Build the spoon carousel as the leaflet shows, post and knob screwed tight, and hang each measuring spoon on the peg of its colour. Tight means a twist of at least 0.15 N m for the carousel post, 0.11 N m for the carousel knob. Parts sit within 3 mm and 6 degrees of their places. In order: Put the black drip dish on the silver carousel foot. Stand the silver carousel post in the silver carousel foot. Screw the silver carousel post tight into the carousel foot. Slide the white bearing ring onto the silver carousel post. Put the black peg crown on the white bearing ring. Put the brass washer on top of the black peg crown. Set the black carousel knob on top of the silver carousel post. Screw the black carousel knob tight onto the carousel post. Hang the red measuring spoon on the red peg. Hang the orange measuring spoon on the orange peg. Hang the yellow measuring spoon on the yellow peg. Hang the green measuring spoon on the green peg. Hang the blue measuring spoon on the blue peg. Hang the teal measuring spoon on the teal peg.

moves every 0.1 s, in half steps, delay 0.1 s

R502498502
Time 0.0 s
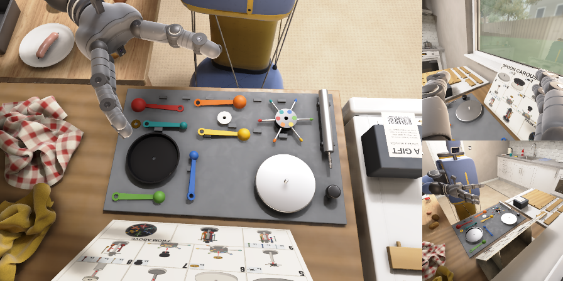C567 R480588311570506429429499429152t500408677i515590678m485590678e331626418

B496502500
B485508500
B472515500
B461521500
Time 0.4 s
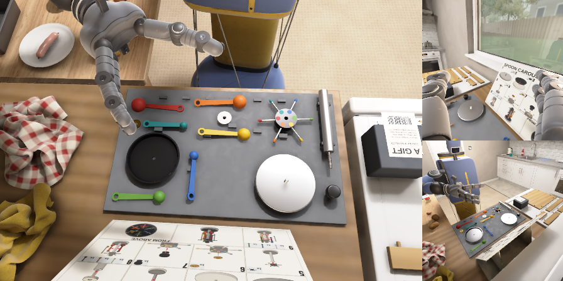C567 R482589314571506429429500429152t500408677i515590678m485590678e334626421

B455524500
B454524500
B457522500
B465519500
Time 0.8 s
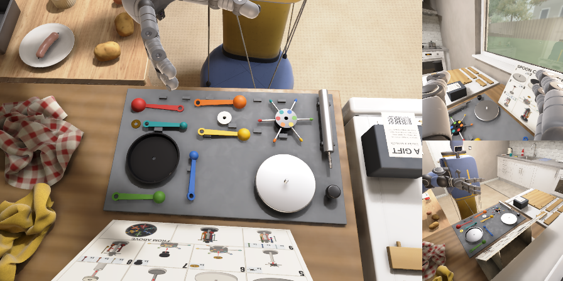C567 R498588332570506429429499429152t500408677i515590678m485590678e347626437

B478512500
hold
hold
hold
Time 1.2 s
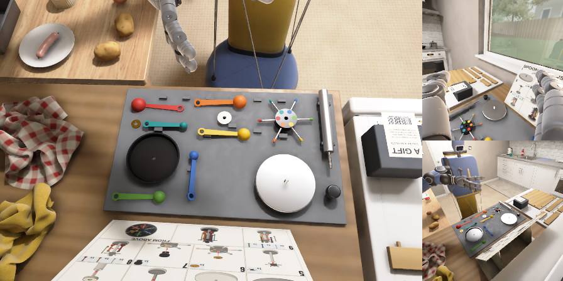C567 R503589338570506429429499430152t500408677i515590678m485590678e354626446

hold
hold
R507494505
hold
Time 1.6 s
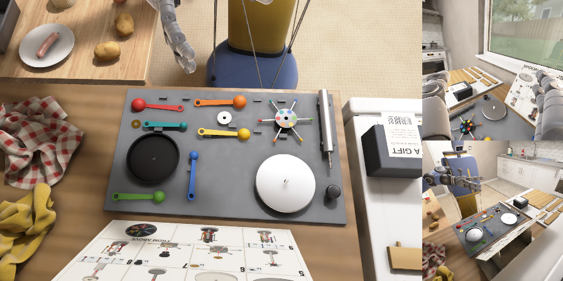C567 R503588338570506429429499429152t500408677i515590678m485590678e354626446

hold
hold
hold
R498488496515488494500t500505500i500495500m500495500
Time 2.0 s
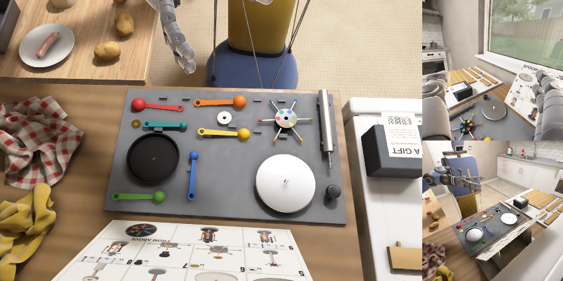C567 R503588338570506429429499429152t500408677i515590678m485590678e354626446

R493480489533476488500
R486484481543470487500
R483494478547466485500t500506502i500496501m500496501
R481498476548466482500t500501500i500500499m500500499
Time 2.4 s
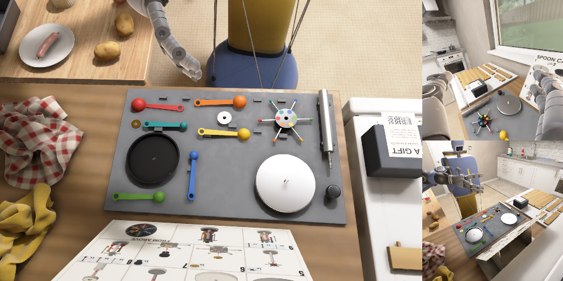C567 R500586336583515446444524421149t500413677i515585678m485585678e355623444

R481504474548466482500t500504501i500496501m500496501
R481508472548466482500t500498498i500501499m500501499
R478512470548466482500t500498499
R476516468548468482500
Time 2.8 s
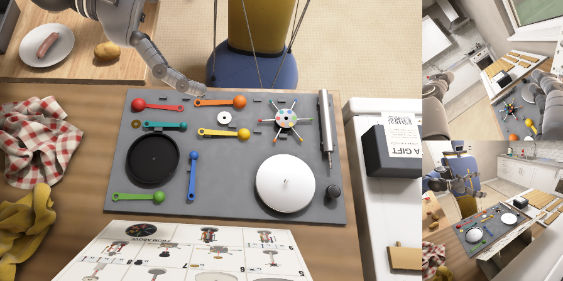C567 R495588330596517476471560425145t500416677i515583678m485583678e359624436

R476520465551468484500
R474526463551470486500
R469532461551470488500
R463542458554470494500
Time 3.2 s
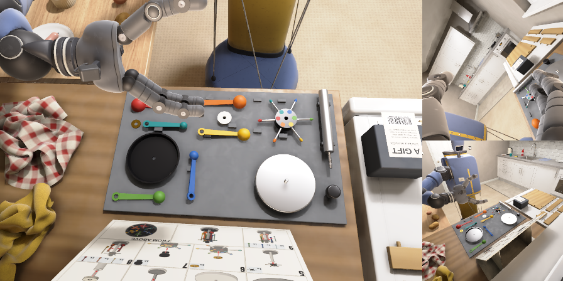C567 R487594322600506508498589455148t500414677i515584678m485584678e368628421

R463548456552474500500
R468542463543480507500
R475536473532486512500
R477532478526490515500
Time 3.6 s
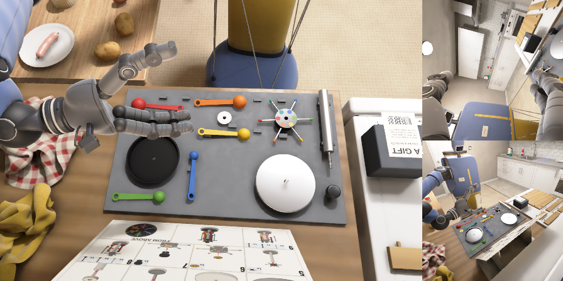C567 R480603314597502523502599485148t500414677i515584678m485584678e374620412

R477534478524490517500
R478534480521494522500
R478534482517496526500
R478536486515496528500e534378480
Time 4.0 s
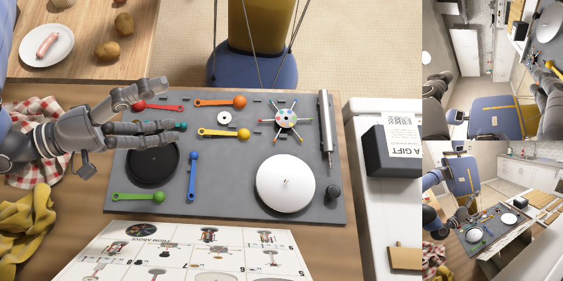C567 R474612309595509530490599503148t500414677i515584678m485584678e379600405

R476536485514498533500e536384484
R474544487515502543500e550382480
R473548489514504551500e562380477
R475550491511508557500e562390483
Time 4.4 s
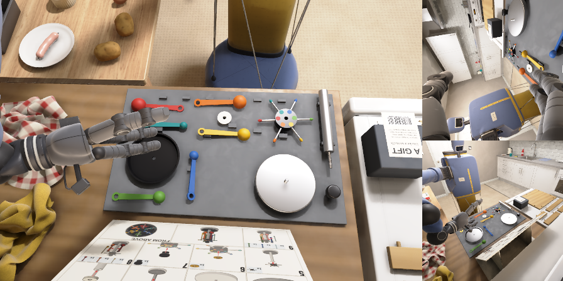C567 R467622306590529532465592516148t500414677i515584678m485584678e386576402

R475550495507512564500e561402487
R478548501503514564500
R480546504501516564500
R485546508497520563500
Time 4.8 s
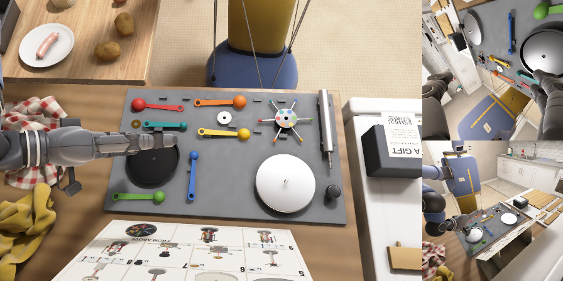C567 R460634304573563527431567527148t500414677i515585678m485584678e396556400

R487544510493520563500
R489542513491522561500
R494540515491524559500
R494540519488524558500
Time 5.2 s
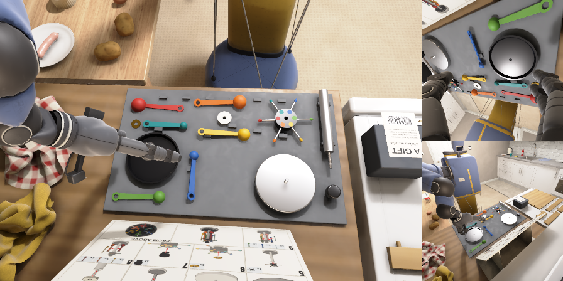C567 R456645306541590515414533539148t500414677i515585678m485584678e398547404

R498538520484524556500
R502538520486520550500
R504532516488516538500
R503520510492508521500
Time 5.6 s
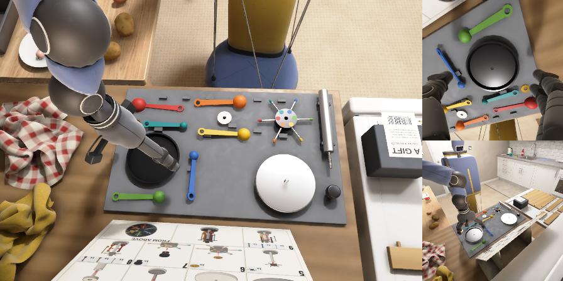C567 R454654310507600502415504553148t500414677i515585678m485584678e401541405

R503506506497502508500
hold
hold
hold
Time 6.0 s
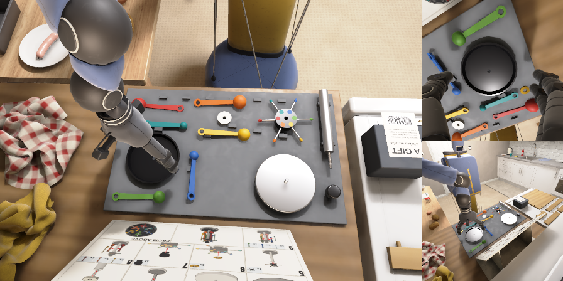C567 R454656310500600500416500555148t500414677i515585678m485584678e403540404

hold
R504496504
R506494503
hold
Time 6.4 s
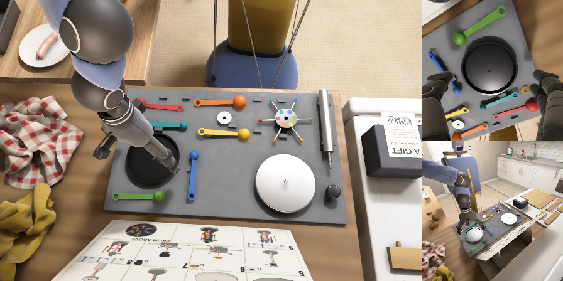C567 R454656310500600500416500555148t500414677i515585678m485584678e403540404

hold
hold
R508520499
R514542498
R514548498
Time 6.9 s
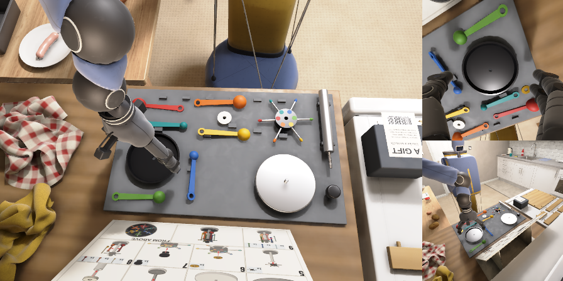C567 R455657310500600500416500555148t500414677i515585678m485584678e404541403

R510538499
R504528502
R502516502e503510492
R502506502
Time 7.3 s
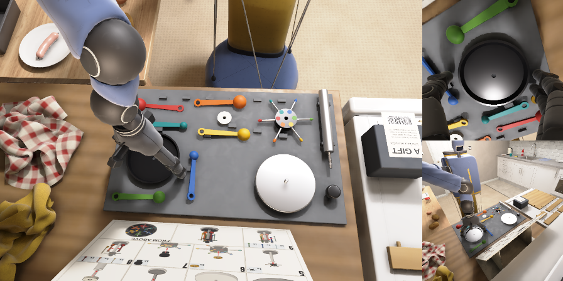C567 R457667310500600500416500555148t500414677i515585678m485584678e404546400

hold
hold
hold
hold
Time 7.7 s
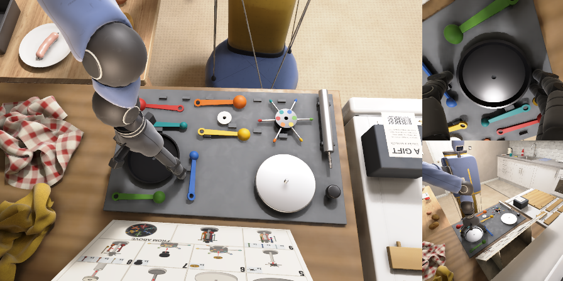C567 R457668310500600500416500555148t500414677i515585678m485584678e404546400

hold
R500496502
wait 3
R502498502
R502502502
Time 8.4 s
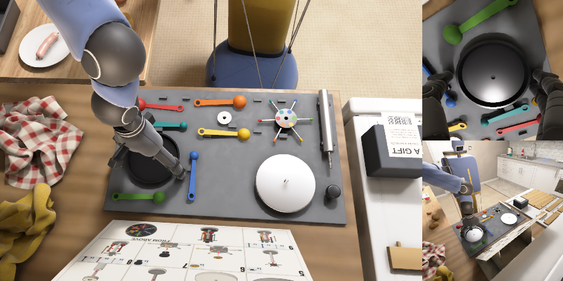C567 R456668310500600500416500555148t500414677i515585678m485584678e404546400

R502504502
R502498502
hold
hold
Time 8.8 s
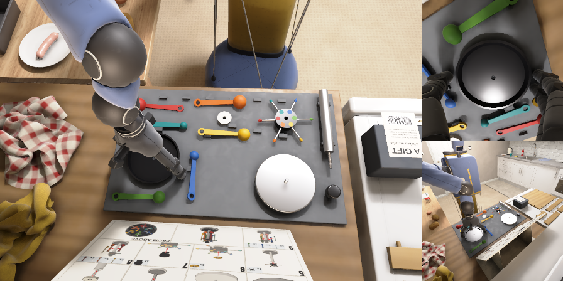C567 R457668310500600500416500555148t500414677i515585678m485585678e404546400

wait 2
Ri500500501m500500501
Rt500501500i500498501m500498501
Rt500506500i500494500m500494500
R502498502500502500500i500495500m500495500
Ri500495500m500495500
Rt500503500i500495500m500495500
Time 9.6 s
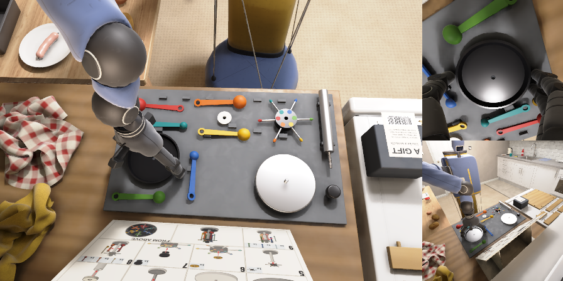C567 R457668310500600500417500555140t500418676i515581678m485581678e404546400

Rt500503500i500494500m500495500
Rt500503500i500494500m500494500
Rt500504500i500494500m500494500
Ri500498501m500494501
Rt500501501m500493501
Rt500503501i500494501m500495501
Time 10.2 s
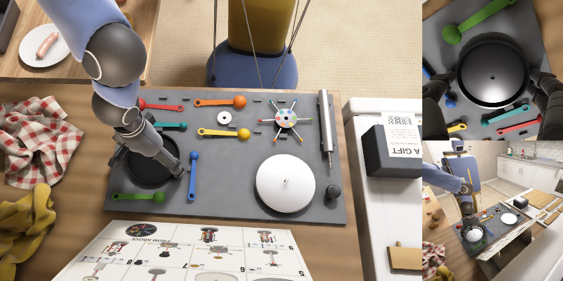C567 R456668310500600500417500555132t500421676i515576678m485575677e404546400

Rt500511503i500488502m500490502
Rt500519503i500483502m500485502
R502492502t500521503i500483502m500484502
R502480502500498500500i500483502m500483502
R514466498494500501500t500521503m500484502
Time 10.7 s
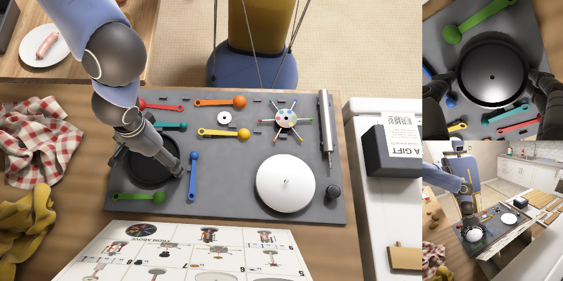C567 R456668310500600500417500555129t500422677i515573678m485573678e404546400

R534456496484502504500
R558452493474506505500
R585450488464508502500
R601452484460506499500e505482507
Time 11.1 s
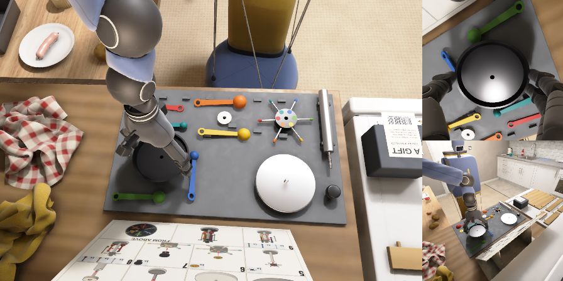C567 R466659308497599486418506557128t500422677i515573678m485573678e404541402

R607454484461504492500e506488503
R609460484470502485500e506502495
R611466481480498480500e509512487
R612476479494494481500e525516471
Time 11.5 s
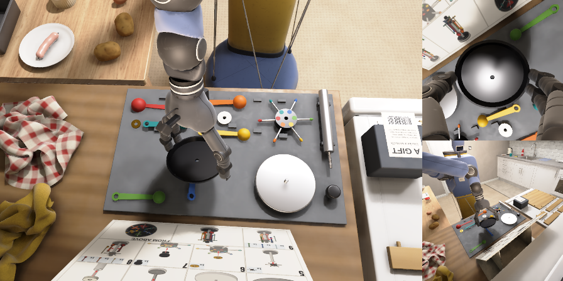C567 R489649303503592462421526556128t500422677i515573678m485573678e407538403

R614484477508492485500e549516454
R614494475519490492500e573526437
R608502476526490499500e601526430
R598508477529494505500
